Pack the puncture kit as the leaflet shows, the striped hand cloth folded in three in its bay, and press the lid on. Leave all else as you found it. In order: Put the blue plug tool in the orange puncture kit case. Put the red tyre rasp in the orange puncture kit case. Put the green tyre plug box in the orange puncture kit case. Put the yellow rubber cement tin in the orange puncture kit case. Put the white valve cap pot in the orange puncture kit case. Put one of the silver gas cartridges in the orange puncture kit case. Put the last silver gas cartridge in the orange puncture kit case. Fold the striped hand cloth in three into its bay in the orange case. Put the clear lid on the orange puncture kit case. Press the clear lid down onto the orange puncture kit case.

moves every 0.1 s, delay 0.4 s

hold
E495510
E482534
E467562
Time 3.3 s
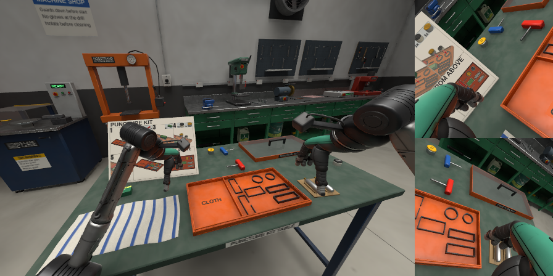C523 R567561326500600500519500598096t515488623i521606624m504606625r487607622l472604602e601575258 L469578349500600500481500402096t515512623i521394624m504394625r487393622l472396602e428592283 E511514

E459578
E462571
E476546
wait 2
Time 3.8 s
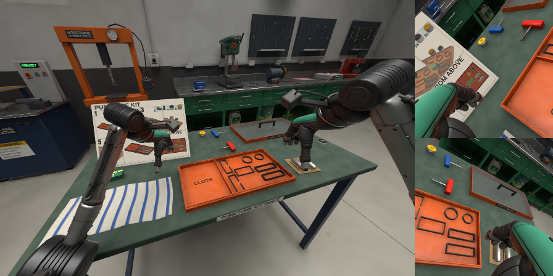C532 R559557332500600500511500599096t515488623i521606624m504606625r487607622l472604602e598571267 L459574347500600500489500401096t515512623i521394624m504394625r487393622l472396602e424589277 E506523

hold
hold
hold
hold
hold
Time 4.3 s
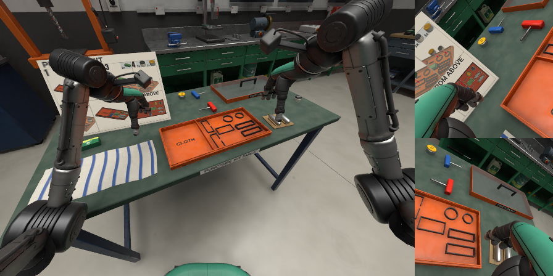C544 R548553339500600500500500600096t515488623i521606624m504606625r487607622l472604602e593567279 L446570344500600500500500400096t515512623i521394624m504394625r487393622l472396602e419584271 E500534

Rr500497501
Ri501500500m501500500r500476499l501488505
Ri502500500m502500500r501442481l505457504
Ri502500500r502440455l507437480
Rr503463450l505450456
Rl503479458
hold
Rl500502493
Rr500500498l500501497 B500500501
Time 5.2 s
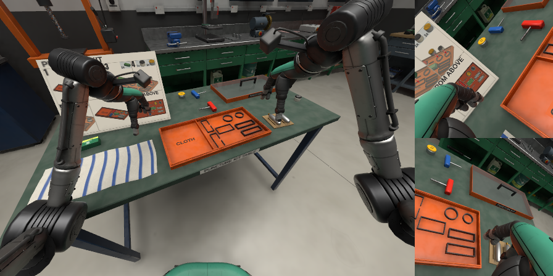C544 R548553339500600500500500600096t515488623i523605624m506606625r488550602l476560605e593567279 L446570344500600500500500400096t515512623i521394624m504394625r487393622l472396602e419584271 E500534

Rr500500498l500501497 B502498506
Rr500500497l500500498 B505496516
B508493526
B511491535
B514489544
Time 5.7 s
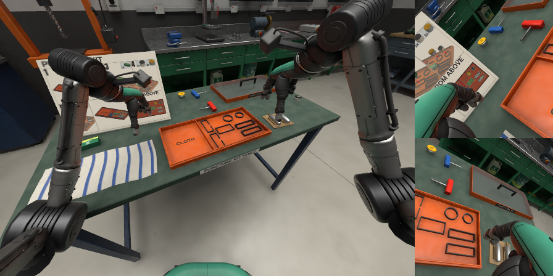C544 R548553339500600500500500600096t515488623i523606624m506606625r490540569l479539562e593567279 L446570344500600500500500400096t515512623i521394624m504394625r487393622l472396602e419584271 E500534

B517487553
B520485561
B522484568
B523482573
B525481577
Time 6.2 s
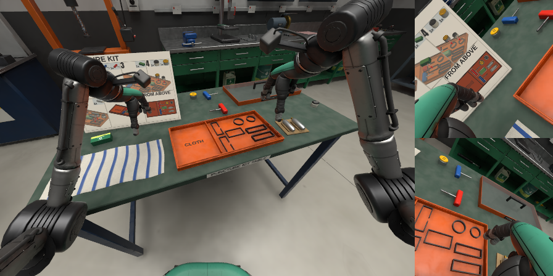C544 R548553339500600500500500600096t515488623i523606624m506606625r490540566l478539560e593567279 L446570344500600500500500400096t515512623i521394624m504394625r487393622l472396602e419584271 E500534

B526481580
B527481581
B527480582
B526480581
B525481579
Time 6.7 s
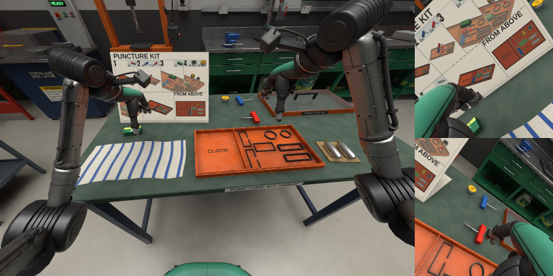C544 R548553339500600500500500600096t515488623i523606624m506606625r490540566l478539560e593567279 L446570344500600500500500400096t515512623i521394624m504394625r487393622l472396602e419584271 E500534

L500499499 B525482575
B523483570
B521485565
B518486558
B516487550
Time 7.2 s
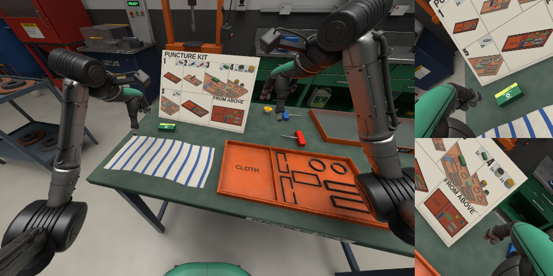C544 R548553339500600500500500600096t515488623i523606624m506606625r490540566l478539560e593567279 L446570344500600500500500400096t515512623i521394624m504394625r487393622l472396602e418584271 E500534

B513489541
B510492532
B507495522
B504497512
hold
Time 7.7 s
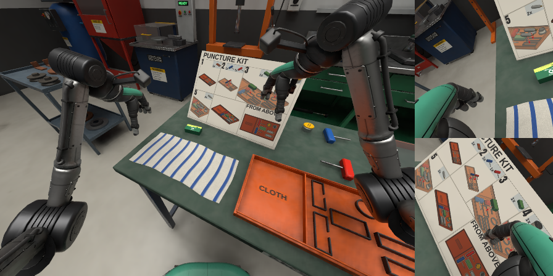C544 R548553339500600500500500600096t515488623i523606624m506606625r490540566l478539560e593567279 L447570344500600500500500400096t515512623i521394624m504394625r487393622l472396602e419584270 E500534

hold
hold
hold
hold
R509497494500510500500t500501500i500497501m500499500e518486495
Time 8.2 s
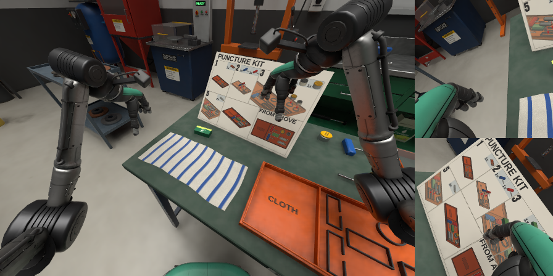C544 R548553339500600500500500600096t515488623i523606624m506606625r490540566l478539560e593567279 L447570344500600500500500400096t515512623i521394624m504394625r487393622l472396602e419584270 E500534

R519494487500521500500t500509502i500493502m500496500r500501499l501500499e537467489
R527492480500529500500t500502501i500495501m500498500l501500500e548448482
R530492476500533500500t500505501i501495500m500494500e547437476
R531493477500534500500t500505500i501497499m500490500e537436474
R530493480500532501500t500505500i500496500m500495500e525441474
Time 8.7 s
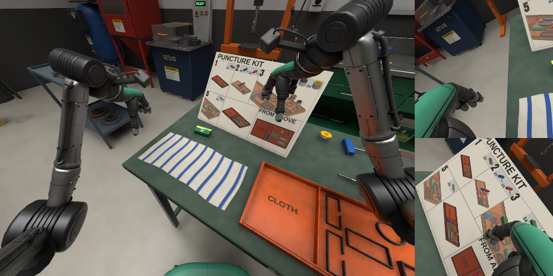C544 R549553338500600500505500600096t515488623i523605624m506606625r490540566l478539560e596565278 L447570344500600500500500400096t515512623i521394624m504394625r487393622l472396602e419584270 E500534

R528493482499530501500t500508500i500495500m500493500e517446475
R527493483499529500500t500504500i500494500m500495500e510451477 Le500500500
R527494485499528500500t500506500i500494500m500494500e505457478
R530495486500529500500t500504500i500495500m500495500e502460478 Le500500500
R533497486500532500500t500505500i500494500m501495500e499462478
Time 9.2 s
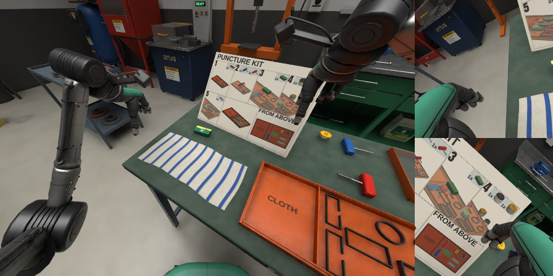C544 R564549328500600501559499581084t515497625i524596625m506596625r490541566l479539559e617535266 L447570344500600500500500400096t515512623i521394624m504394625r487393622l472396602e419584271 E500534

R541503489499535500500t500508500i500490500m501490500e499472480
R548505494499536499500t500510500i500495500m500495500e499478483
R554513500499535499500t500511500i500495500m500495500e499488491
R557521508500533499500t500504500i500495500m500495500e500501500
R555528515500528499500t500503500e502513508
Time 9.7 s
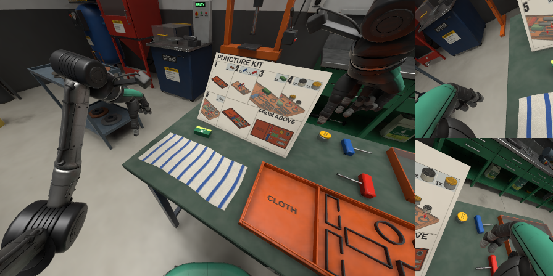C544 R580547319499600501593501538068t515505625i524587625m506588625r490541566l479539559e620512254 L447570344500600500500500400096t515512623i521394624m504394625r487393622l472396602e419584271 E500534

R551533521499522499500t500503500i500495500m500495500e500516515
R547536525499516498500t500505499m500497499e496511518
R543539527500512498500t501519496i499490498m499491497r500500498l500500498e492508522
R540539529501509499500t500503500i500498500m500498500r500500501l499500500e491513526
R540537531501507499500t501512498i499494499m500493499r500500499l500500499e489518530
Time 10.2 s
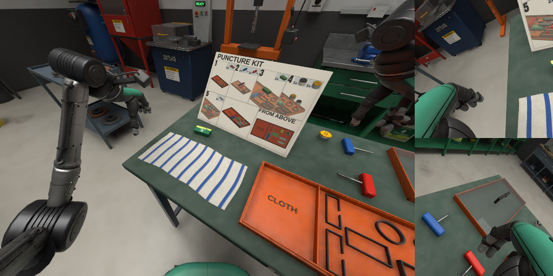C544 R607556321498600501597502477047t515516625i524577625m507579625r490541566l479539559e620509250 L447570344500600500500500400096t515512623i521394624m504394625r487393622l472396602e419584271 E500534

R535533529500506499500t499491502i501505501m500503502r500500501l500500501e487521530
R528526525500504499500m500503501
R517517517501502499500
hold
hold
